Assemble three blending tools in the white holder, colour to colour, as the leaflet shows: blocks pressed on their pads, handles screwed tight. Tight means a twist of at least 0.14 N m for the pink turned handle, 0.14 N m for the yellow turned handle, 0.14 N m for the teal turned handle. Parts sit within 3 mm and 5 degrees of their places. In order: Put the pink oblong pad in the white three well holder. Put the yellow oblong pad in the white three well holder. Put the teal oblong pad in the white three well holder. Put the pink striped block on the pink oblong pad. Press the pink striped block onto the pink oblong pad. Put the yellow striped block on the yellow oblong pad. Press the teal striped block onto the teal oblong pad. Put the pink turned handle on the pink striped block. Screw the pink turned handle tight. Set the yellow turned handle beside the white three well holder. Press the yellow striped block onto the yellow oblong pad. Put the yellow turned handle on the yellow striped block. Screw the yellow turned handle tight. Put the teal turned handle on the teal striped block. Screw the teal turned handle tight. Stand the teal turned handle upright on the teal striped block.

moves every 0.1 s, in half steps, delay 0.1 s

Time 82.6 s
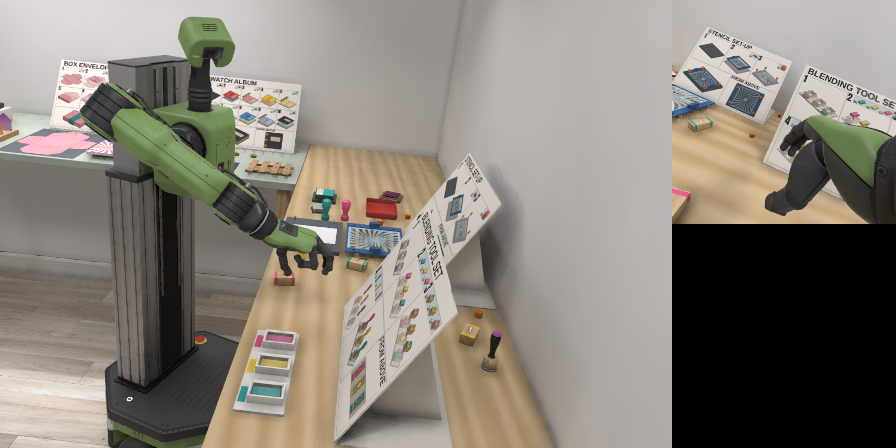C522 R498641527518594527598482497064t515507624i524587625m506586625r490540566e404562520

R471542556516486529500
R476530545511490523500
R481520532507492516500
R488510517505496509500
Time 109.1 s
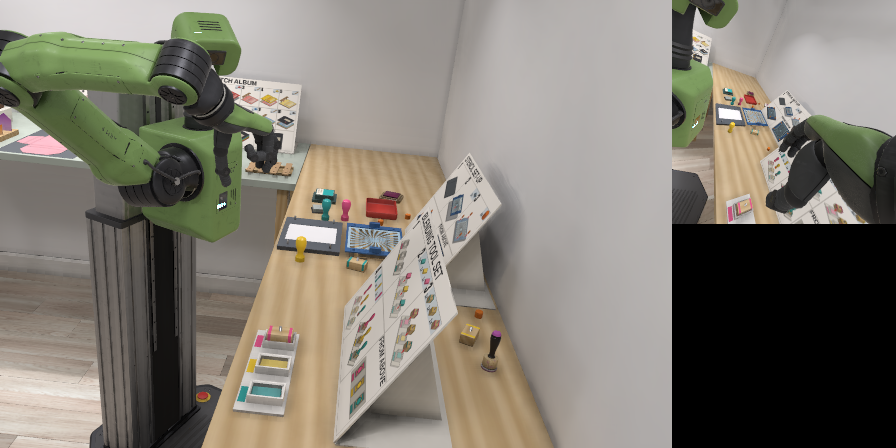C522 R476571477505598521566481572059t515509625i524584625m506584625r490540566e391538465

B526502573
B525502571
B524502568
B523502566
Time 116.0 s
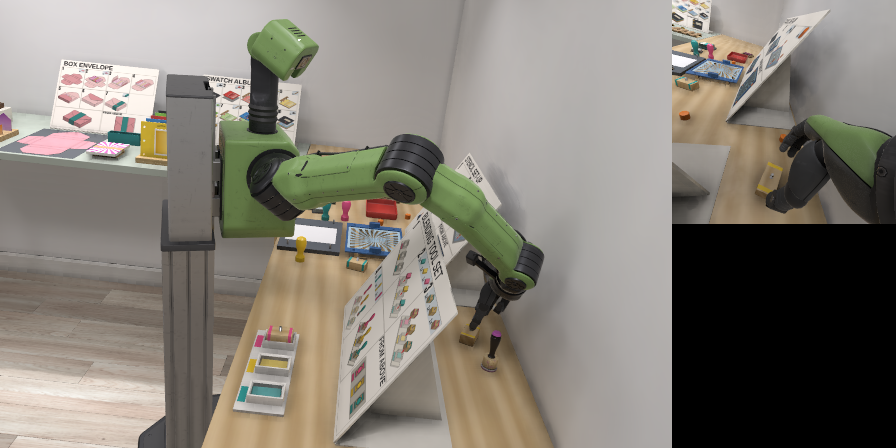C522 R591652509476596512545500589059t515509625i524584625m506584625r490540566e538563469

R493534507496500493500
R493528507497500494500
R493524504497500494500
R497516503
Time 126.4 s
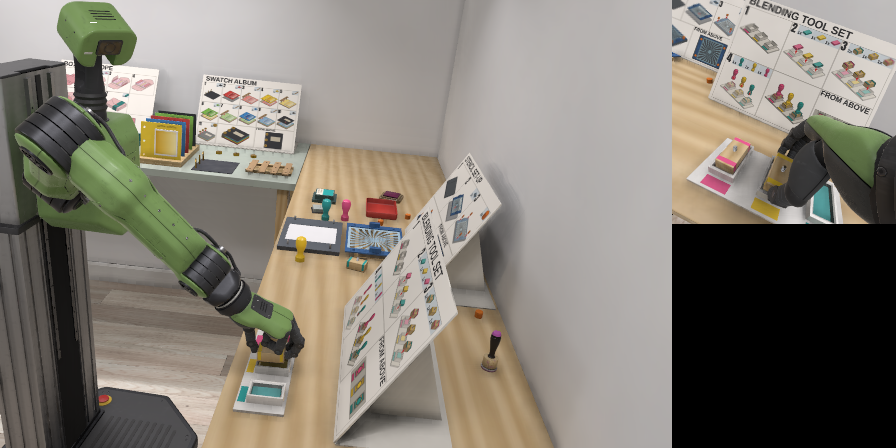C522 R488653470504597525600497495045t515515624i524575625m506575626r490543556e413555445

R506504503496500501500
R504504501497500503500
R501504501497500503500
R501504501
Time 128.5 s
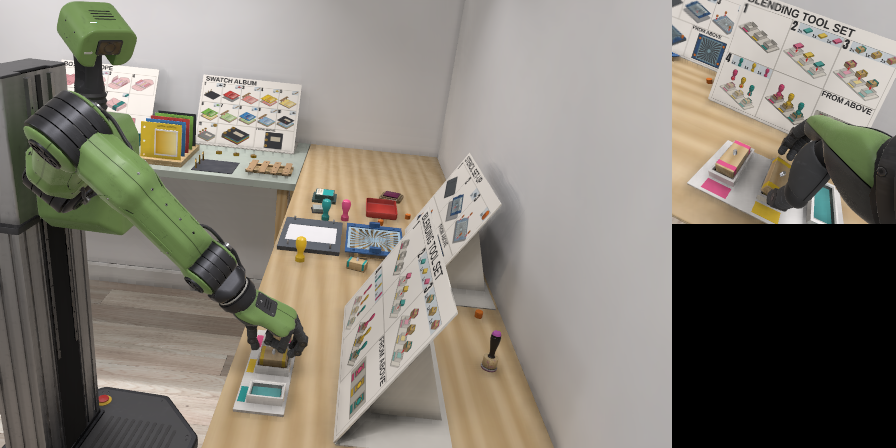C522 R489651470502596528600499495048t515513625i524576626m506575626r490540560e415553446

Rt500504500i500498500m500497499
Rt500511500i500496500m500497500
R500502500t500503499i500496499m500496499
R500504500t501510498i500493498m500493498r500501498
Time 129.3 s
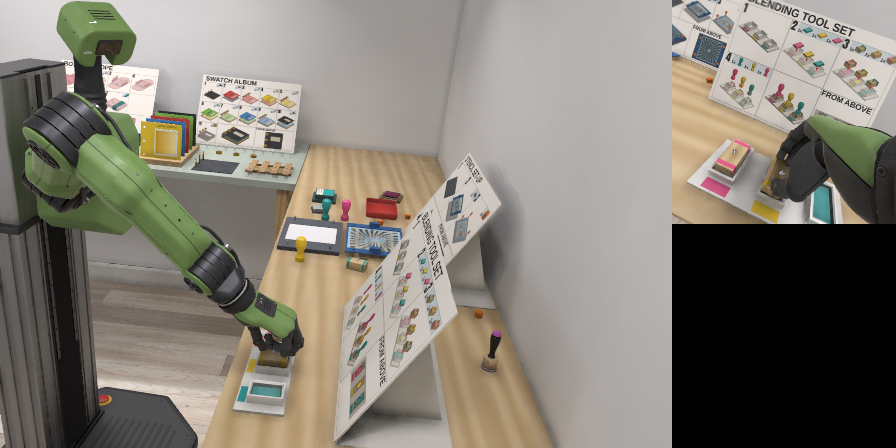C522 R489652470502596526600500495025t516526624i523567625m506566625r490541565e415554446

R499516501496502501500t500508499i500497500m500496499r500500498
R499518501t500514497i499494499m500493498r500500497
R497518500497500500500t501516496i499493498m500493498
Rr500500497
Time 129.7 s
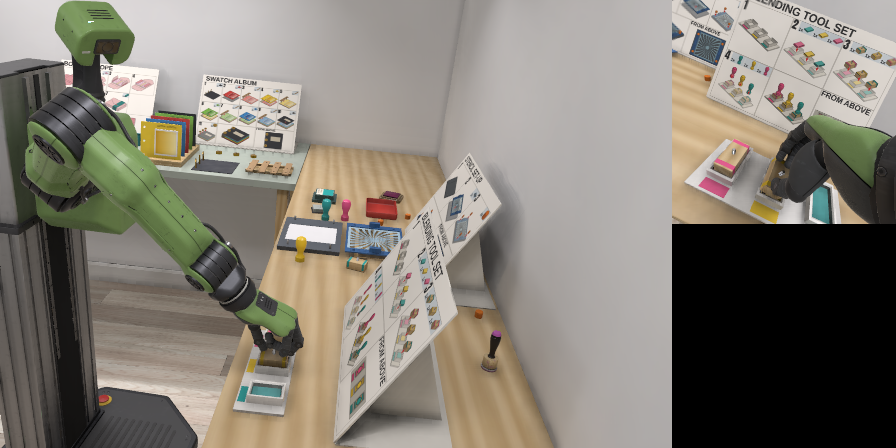C522 R489652470502597524600499495011t516535622i523562624m506560623r490541563e416553447

Rt500504499i500497500m500498500r500500497
Rt500500501i500500501m500501501
Rt499496502i500501502m500503502r500500497
R497506503503498503500t499494502i500503502r500501498
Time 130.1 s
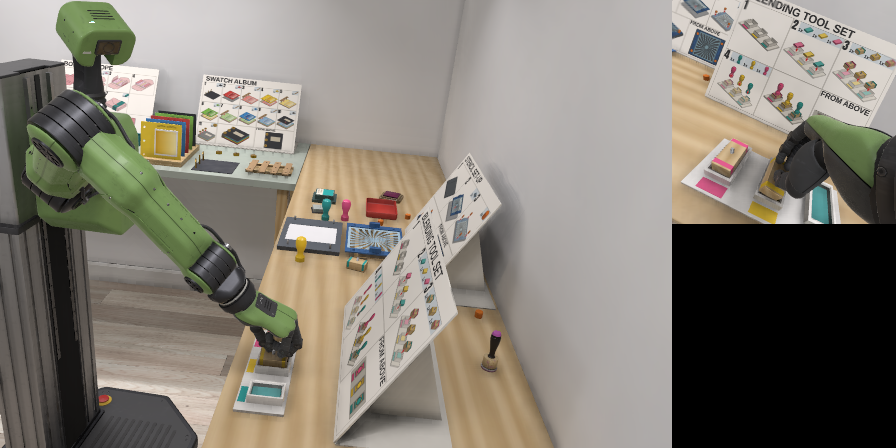C522 R489653470503597524600498494008t517537622i523560623m506559623r490541560e416553447

R496496501508498503500t499493502m500503501r500501499
R497478500514496500500t499496501i501502501m500500501r500500501
R497458503518494499500t499496501i501504500m500504500r500500502
R493448510517488500500t499495501i500506500m500506500r500499503
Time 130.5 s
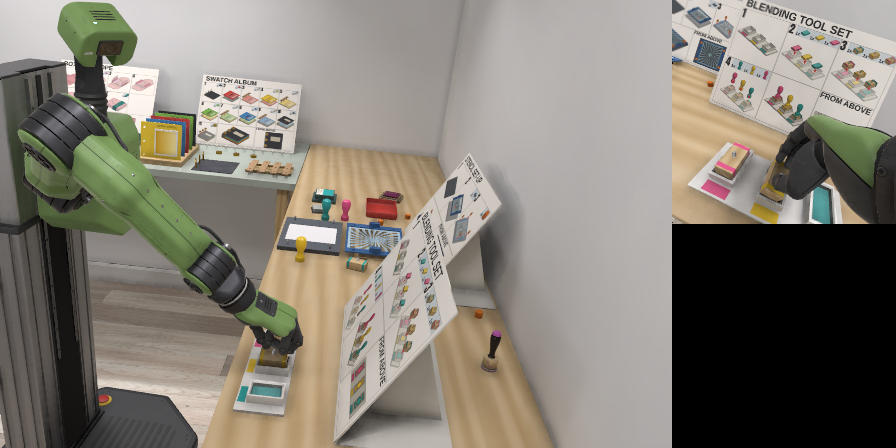C522 R489650470502595531600499496016t516531623i524563625m506562625r490541559e413554445

R483450519517482503500t499490501i500510500m500511500r500499505
R474458531514474506500t500488501i500511501m500512501r500499505
R467464538511470506500t500490500i500509500r500500504
R464470537507470504500i500505500m500505500r500500502
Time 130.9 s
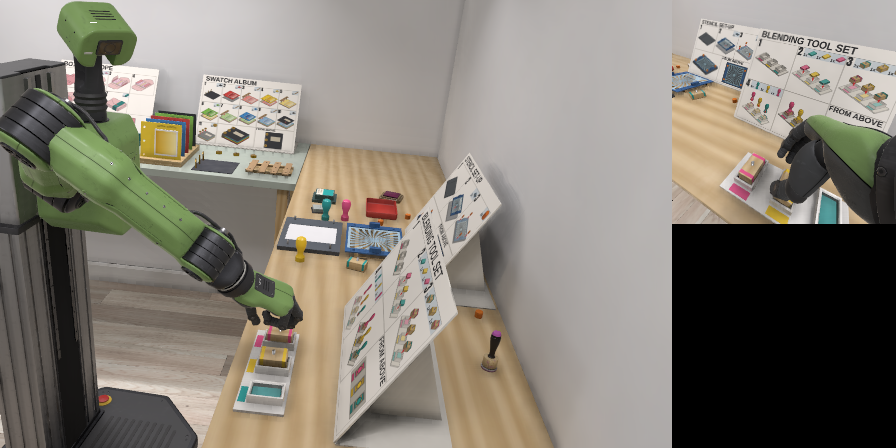C522 R485640475494591541599501511038t515521625i524573625m506574625r490540565e407553443

R465476533504472504500
R473484524503478503500
R481490515503486503500
R491494508
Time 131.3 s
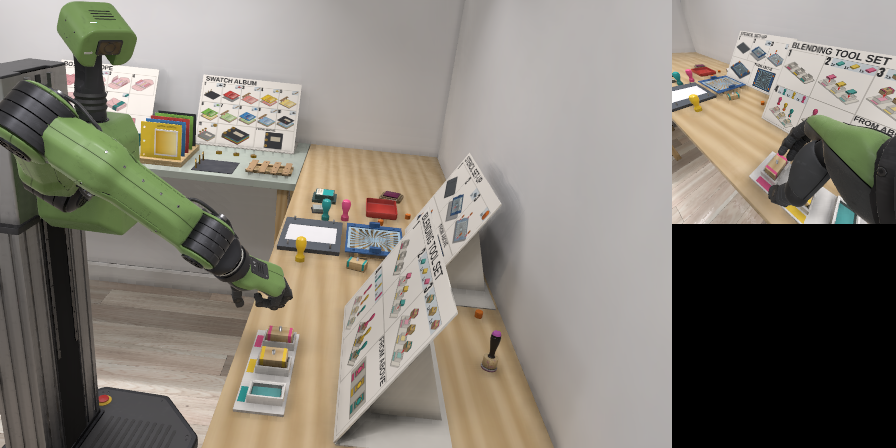C522 R477635481484590541595503530045t515517624i524577625m506577625r490540566e404550443

hold
hold
R500500500
B500500501
B502500506
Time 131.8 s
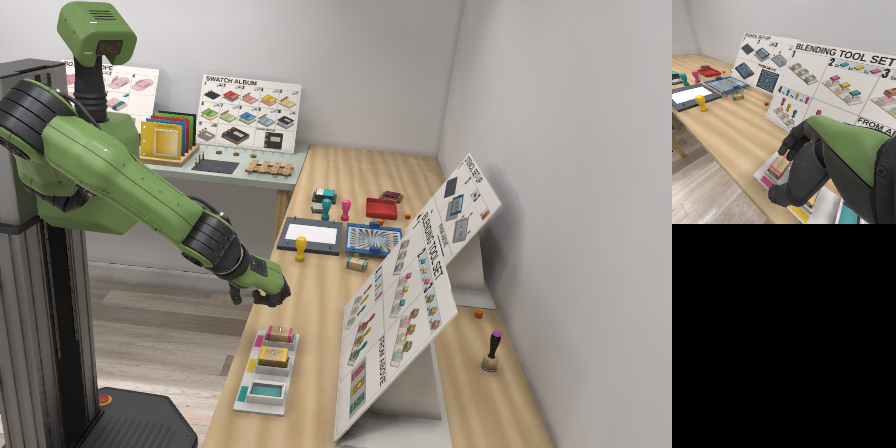C522 R477635482484589542595504530045t515517624i524577625m506577625r490540566e404550443

B504500516
B507500529
B511500541
B514501552
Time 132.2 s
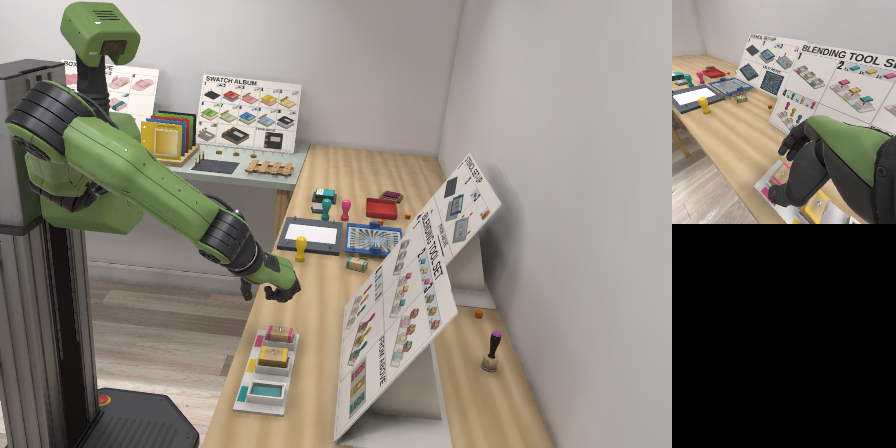C522 R483635488481589541593503535045t515517624i524577625m506577625r490540566e410550445

R501500501500498500500 B516501561
R500500503 B518501568
B519501572
B521501578
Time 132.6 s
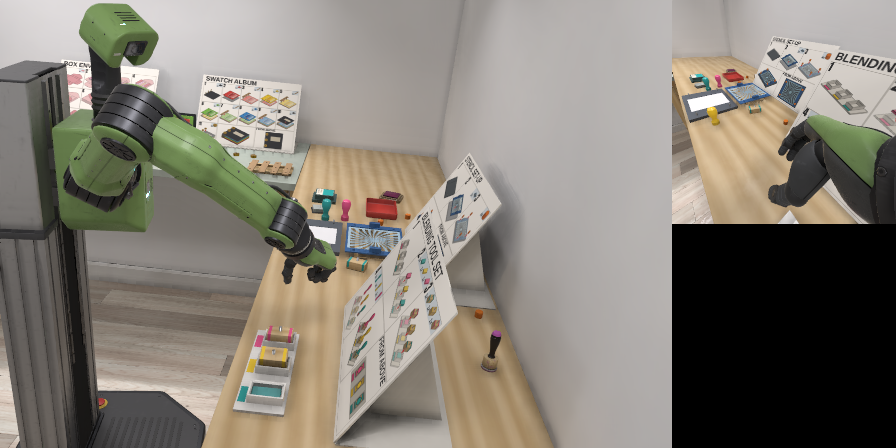C522 R500635510474589537585503552045t515517624i524577625m506577625r490540566e434550454

B521502581
B522502581
B521502579
B520502574
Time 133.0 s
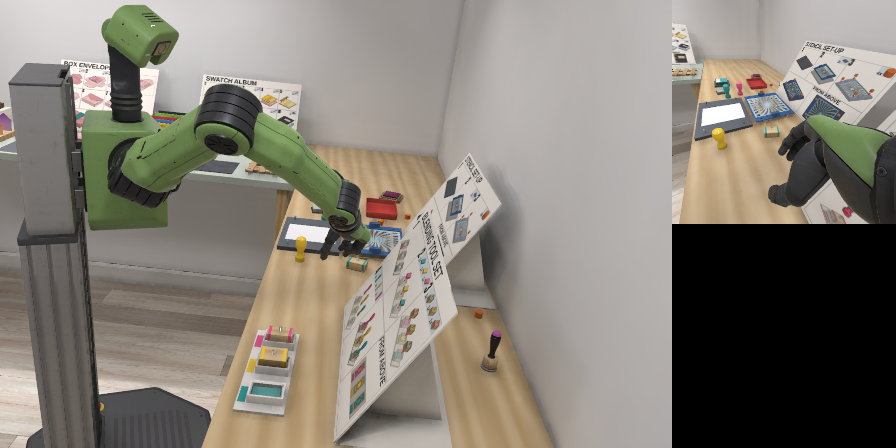C522 R517635547465589528568503573045t515517624i524577625m506577625r490540566e472550478

B518501570
B517501563
B515501556
B512501546
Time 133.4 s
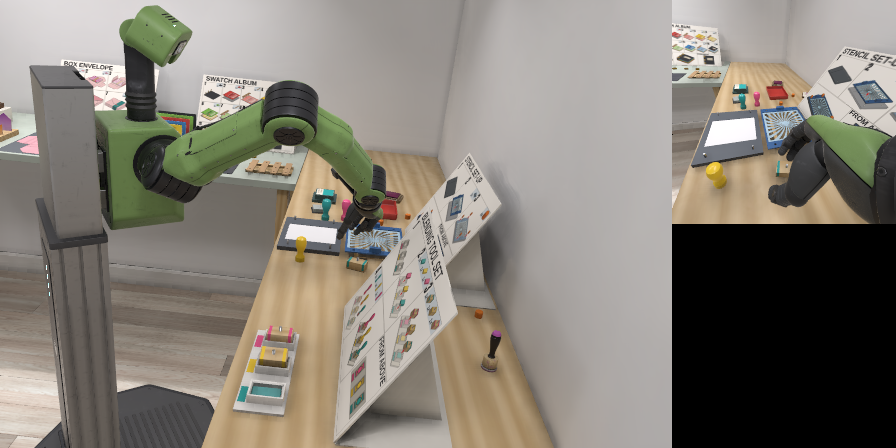C522 R523635573461589522555503583045t515517624i524577625m506577625r490540566e488550494

B509501535
B506501523
B503500511
R501500499
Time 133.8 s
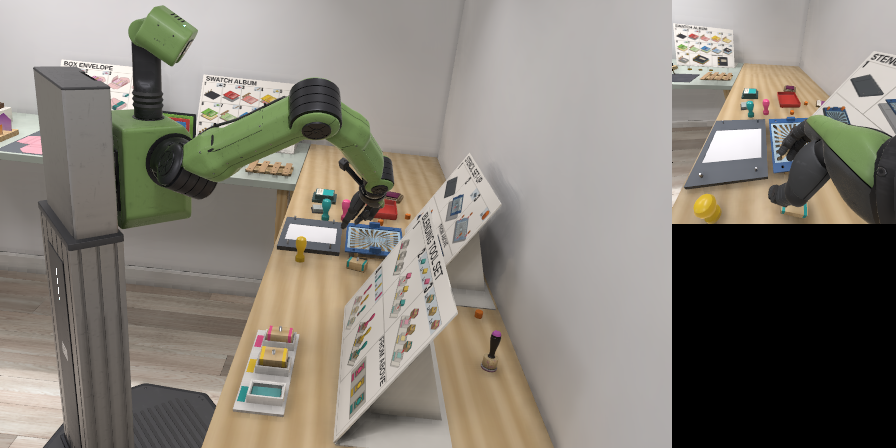C522 R524635587459589518547504588045t515517624i524577625m506577625r490540566e498550508

hold
hold
hold
R506510497499496496500
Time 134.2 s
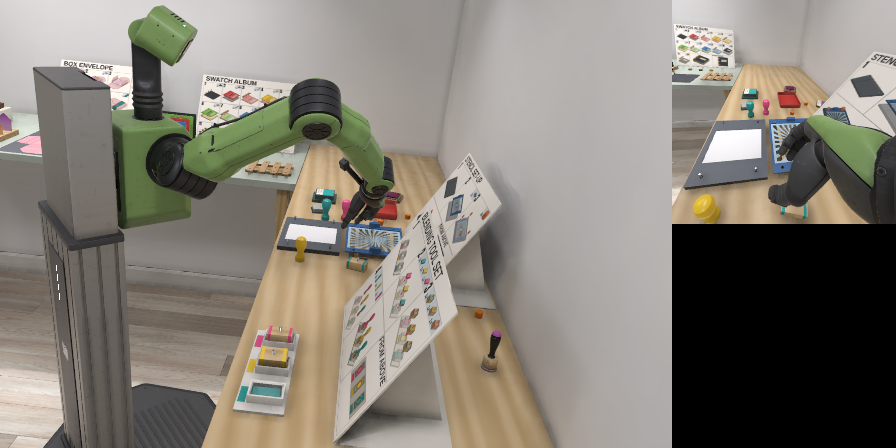C522 R524635587459589518547503588045t515517624i524577625m506577625r490540566e498550508

R511522492499492490500
R520536486495488483500
R526544484493484479500
R524544485493484479500
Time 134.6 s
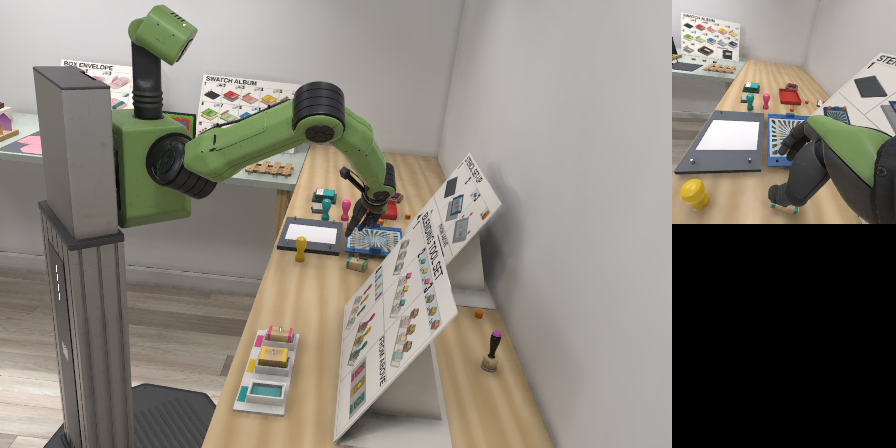C522 R527640584466593514542502591045t515517624i524577625m506577625r490540566e500552509

R519540488496486482500
R514528492497490486500
R510516496496494490500
R504506499497496494500
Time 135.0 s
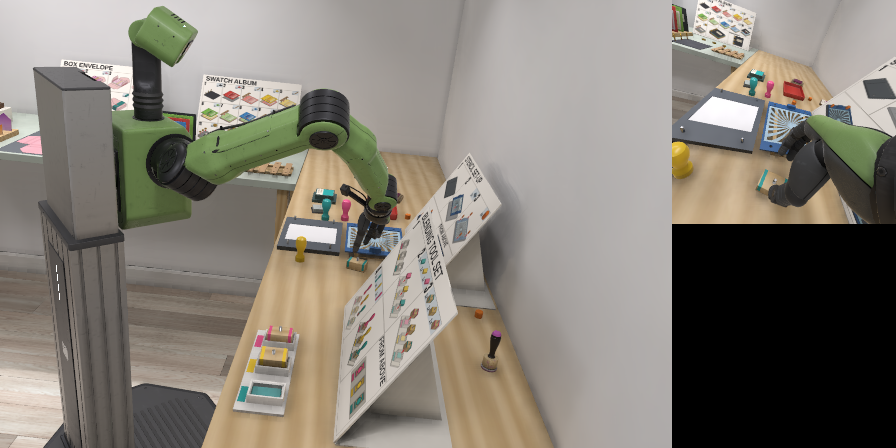C522 R532648582477597509533500594045t515517624i524577625m506577625r490540566e502555511

hold
hold
R497516500497500494500
R494532503496500487500
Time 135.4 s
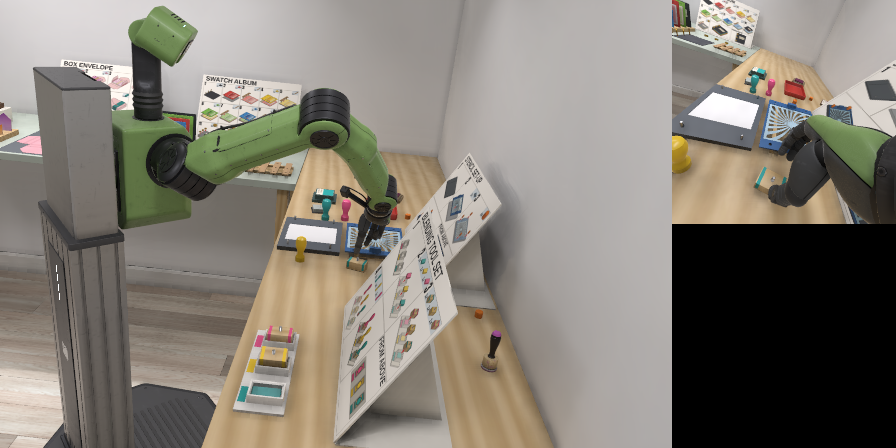C522 R532648581478597508532500595045t515517624i524577625m506577625r490540566e502555512

R493538504495500483500
R494536503495500483500
R496530501493502484500
R496524501493502484500
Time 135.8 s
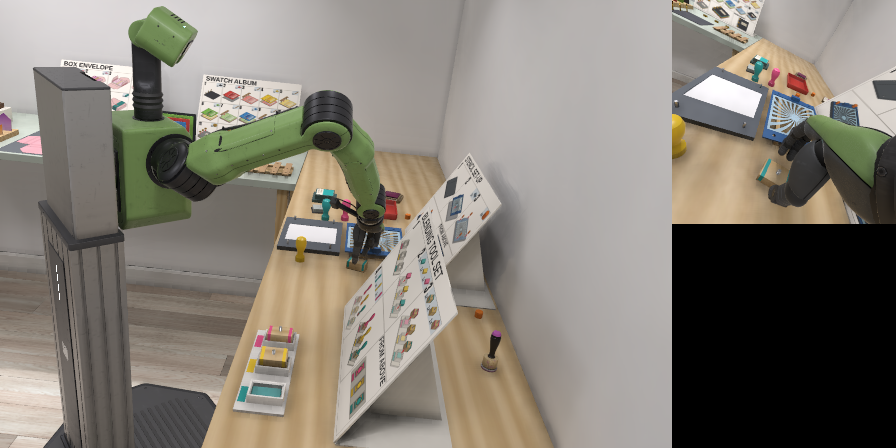C522 R531656582490599504532500595045t515517624i524577625m506577625r490540566e504556514

R496516501495500489500
R496510501497500491500
R499506501497500494500
R496504501
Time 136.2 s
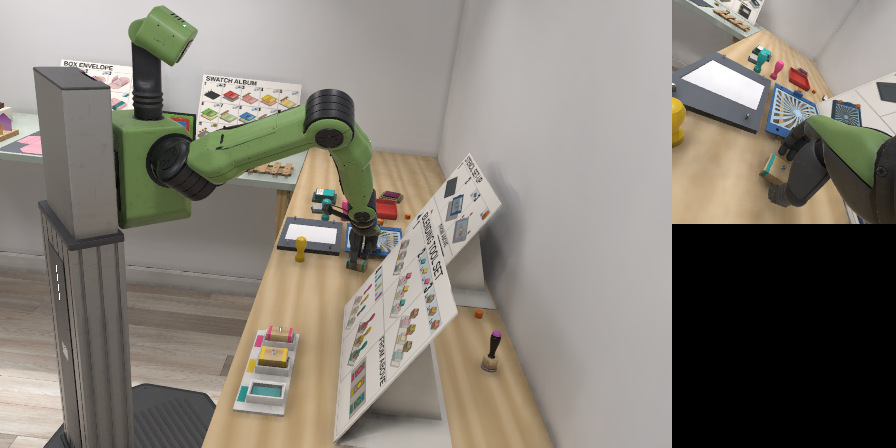C522 R531659582498600500533500594045t515517624i524577625m506577625r490540566e505556516

R497502500499500499500
hold
R500500500
Rt500505500i500496500m500496500
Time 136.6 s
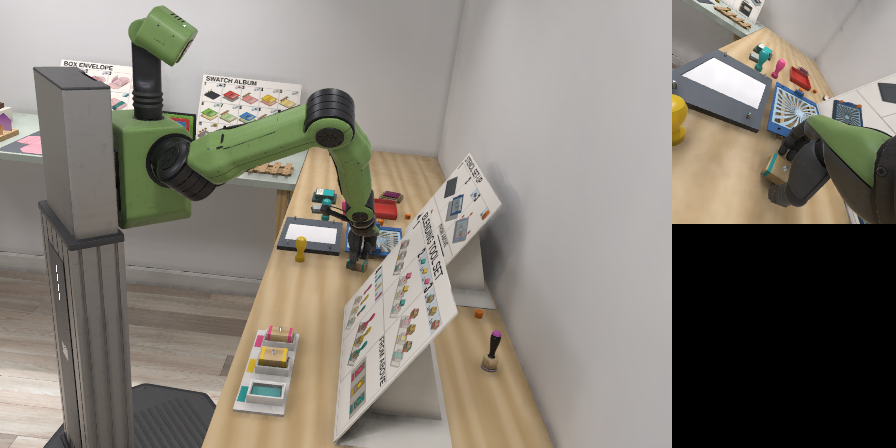C522 R531660582499600500533501595045t515517624i524577625m506577625r490540566e505556517

Ri500495500m500495500
Rt500505500m500495500
Rt500504500i500496500m500495500
Rt500504500i500496500m500495500
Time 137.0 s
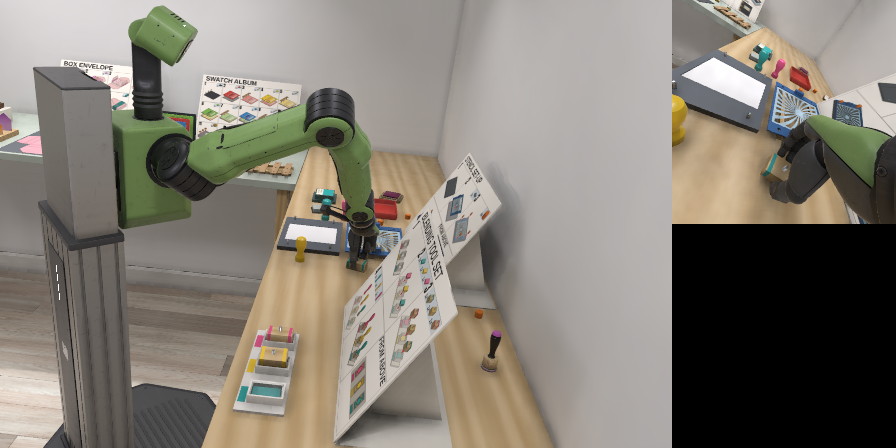C522 R531660582499600500533501594035t515522624i524572625m506572625r490540566e505555517

Rt500504500i500496500m500495500
Rt500504500i500496500m500495500
Rt500501500i500496500m500498500
Ri499500500
Rt500507498i500498499m500497498r500500499
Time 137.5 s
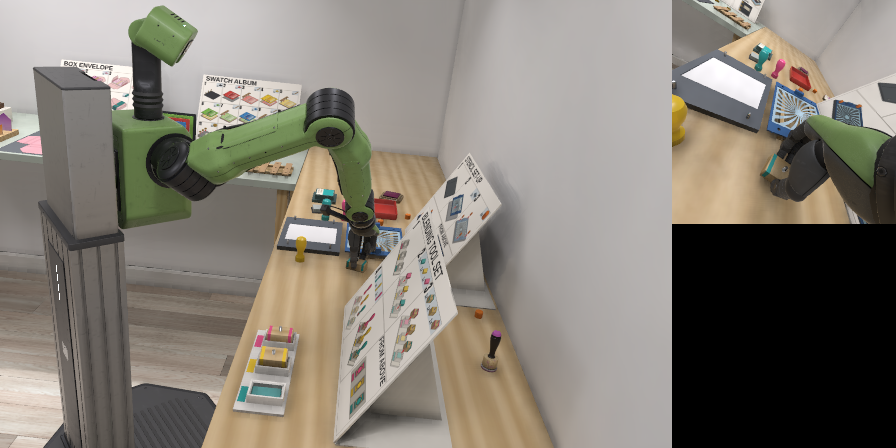C522 R531660582499600500533501594028t515525625i524568625m506567626r490540566e505555517

Rt501515496i499495498m500494497r500500497
Rt501518495i499492498m500492497
Rr500500497
Rr500500497
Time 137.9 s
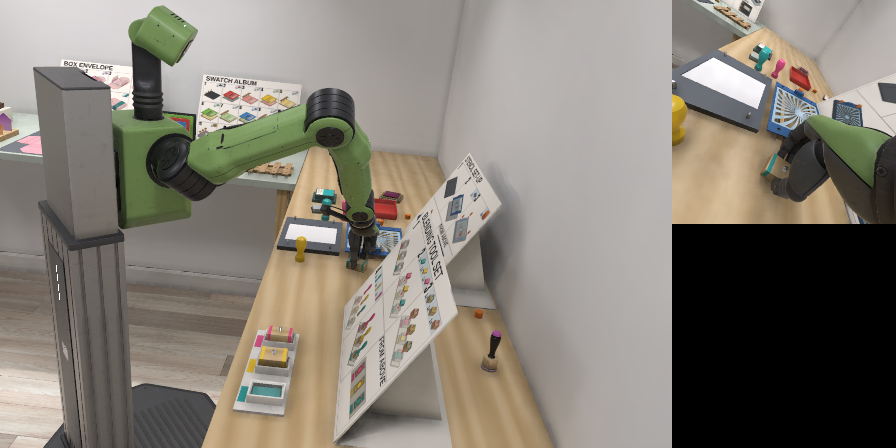C522 R531660582499600500533501594025t515527624i523567625m506567625r490540563e505555517

hold
R500496500501500501500r500500497
R503492500503500506500
R506484500504500510500r500501497
